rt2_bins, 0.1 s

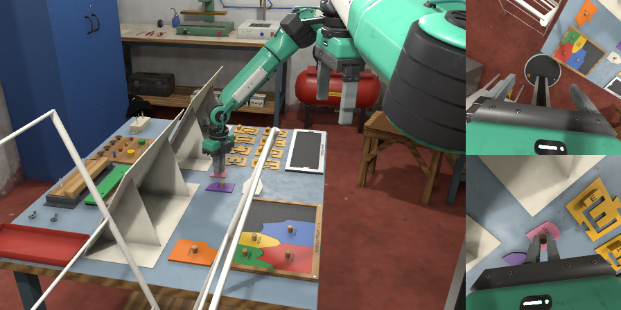R 541 -555 22, 0 0 -100, -75 -66 0, 13. L 397 63 472, 0 0 -100, 0 -100 0, 110. Base. Camera 666 756 735, -12 -89 -45, -99 13 0

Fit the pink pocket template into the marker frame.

0 128 128 132 128 128 128 255 128 128 128 128 128 128 0 128 128 128
